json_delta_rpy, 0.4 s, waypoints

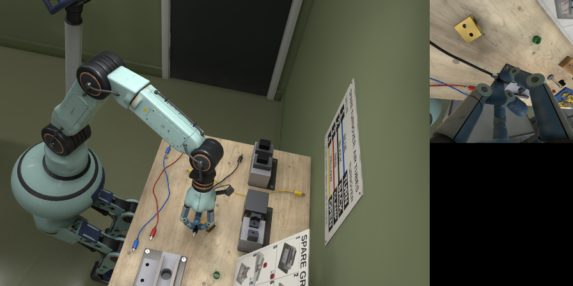R 441 -264 107, -1 -31 -95, -6 -95 31, 17, tips 0 28 101, 10 0 143, -11 2 144. Camera 453 -812 1137, 1 65 -76, 99 10 10

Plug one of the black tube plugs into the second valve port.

{"arm": {"position": {"x": -66.5, "y": -8.6, "z": -39.2}, "rotation": {"roll": 0.1, "pitch": 0.5, "yaw": -13.3}, "grip": 0.10, "thumb": {"thumb_x": 0.0, "thumb_y": -0.1, "thumb_z": 0.1}, "index": {"index_x": -18.8, "index_y": -1.8, "index_z": -10.6}, "middle": {"middle_x": 18.2, "middle_y": -3.4, "middle_z": -10.6}}}
